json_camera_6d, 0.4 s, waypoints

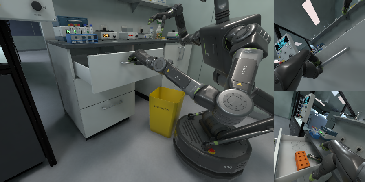R 152 -515 1005, -41 90 10, -90 -40 -17, 96, tips 15 -12 123, 21 106 124, 4 106 125, -13 107 122, -28 104 102. L -13 -174 753, -56 21 80, 34 94 -1, 0, tips 15 -39 124, 21 -51 126, 5 -49 123, -13 -49 122, -28 -55 109. Camera 950, 1 -91 -42
{"right": {"position": [0.152, -0.515, 1.005], "rotation": [0.109, 0.164, -0.980, -0.903, -0.395, -0.166], "gripper": 0.096, "thumb": [0.015, -0.012, 0.123], "index": [0.021, 0.106, 0.124], "middle": [0.004, 0.106, 0.125], "ring": [-0.013, 0.107, 0.122], "little": [-0.028, 0.104, 0.102]}, "left": {"position": [-0.013, -0.174, 0.753], "rotation": [0.754, -0.272, 0.597, 0.344, 0.939, -0.007], "gripper": 0.000, "thumb": [0.015, -0.039, 0.124], "index": [0.021, -0.051, 0.126], "middle": [0.005, -0.049, 0.123], "ring": [-0.013, -0.049, 0.122], "little": [-0.028, -0.055, 0.109]}}

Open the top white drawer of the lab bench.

{"right": {"position": [0.123, -0.472, 1.010], "rotation": [0.199, 0.095, -0.975, -0.842, -0.492, -0.220], "gripper": 0.096, "thumb": [0.015, -0.012, 0.123], "index": [0.021, 0.106, 0.124], "middle": [0.004, 0.106, 0.125], "ring": [-0.013, 0.107, 0.122], "little": [-0.028, 0.104, 0.102]}, "left": {"position": [0.034, -0.153, 0.704], "rotation": [0.754, -0.278, 0.595, 0.348, 0.937, -0.003], "gripper": 0.000, "thumb": [0.021, -0.080, 0.100], "index": [0.018, -0.027, 0.114], "middle": [0.005, -0.043, 0.120], "ring": [-0.011, -0.042, 0.119], "little": [-0.027, -0.052, 0.109]}}
